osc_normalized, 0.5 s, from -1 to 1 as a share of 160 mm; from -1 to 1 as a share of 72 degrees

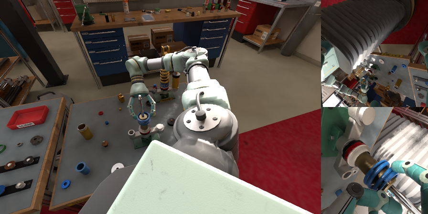R 313 -383 898, -50 60 -62, -40 48 78, 54, tips 0 29 103, 35 18 146, -33 16 146. L 335 378 1105, -37 -56 -74, 40 62 -68, 142, tips 0 82 147, 71 -41 147, -71 -41 147. Base. Head -63 47. Camera 61 -71 1372, 31 -61 -73, -89 -46 0

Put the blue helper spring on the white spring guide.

[0.000, 0.006, -0.102, 0.000, 0.000, 0.000, 0.45, 0.000, 0.000, 0.000, 0.000, 0.000, 0.000, 0.000, 0.000, 0.000, 0.000, 0.000, 0.000, 0.000, 0.000, 0.000, -1.00, 0.000, 0.000, 0.000, 0.000, 0.000, 0.000, 0.000, 0.000, 0.000, 0.000, 0.000, 0.000, 0.000, 0.000]
